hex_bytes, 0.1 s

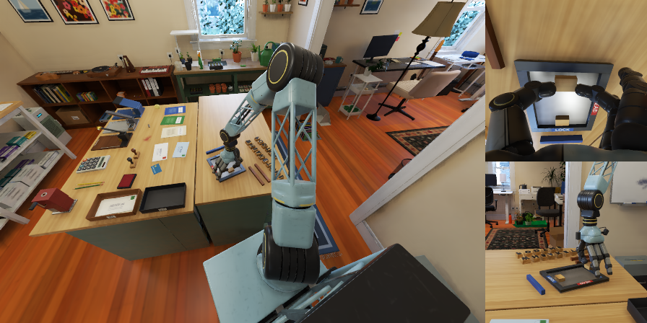R -79 801 672, -5 100 -3, -87 -6 -50, 32, tips 0 -29 158, 30 101 173, 0 26 160, -30 101 174. Camera 846, 0 74 68, 100 0 0

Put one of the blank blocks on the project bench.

8697E979B800800800E388008008008007F2803800800800800800800
